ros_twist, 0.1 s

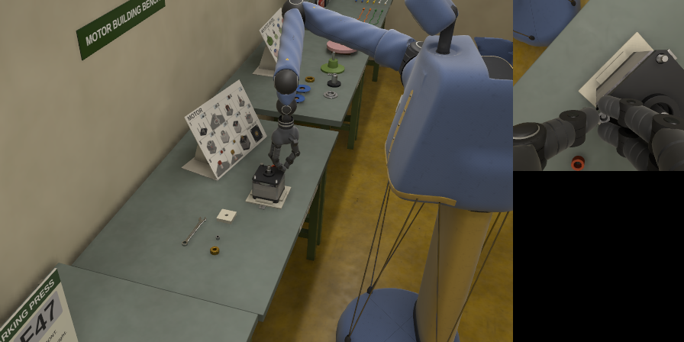R 554 -114 130, 1 0 -100, 86 51 1, 0, tips 0 -11 176, 15 9 178, -15 10 178. Base. Camera 417 1676 1319, 11 -82 -56, -99 -14 0

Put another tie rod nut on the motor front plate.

twist: {linear: {x: 0.003, y: -0.003, z: 0.001}, angular: {x: 0.00, y: 0.00, z: 1.41}}
gripper: {position: 0.005}
thumb: {thumb_x: 0.000, thumb_y: -0.033, thumb_z: 0.006}
index: {index_x: 0.000, index_y: 0.032, index_z: 0.005}
middle: {middle_x: 0.000, middle_y: 0.028, middle_z: 0.004}
cmd_vel: {linear: {x: 0.000, y: 0.000}, angular: {z: 0.00}}
